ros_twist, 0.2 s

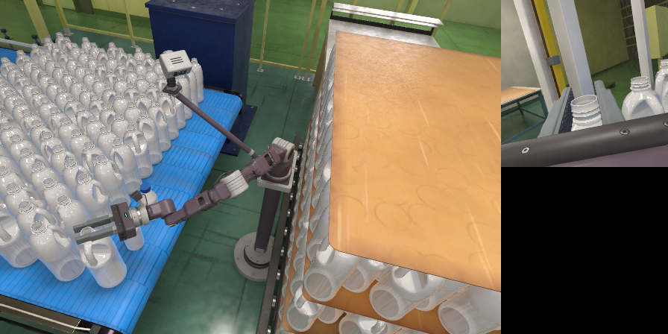R 672 -513 1115, 69 -72 11, -72 -69 0, 30. Camera 998 10 1862, -71 -10 -70, -23 97 9

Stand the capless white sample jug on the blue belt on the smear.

twist: {linear: {x: 0.000, y: -0.004, z: -0.010}, angular: {x: 0.00, y: 0.00, z: 0.00}}
gripper: {position: 0.023}
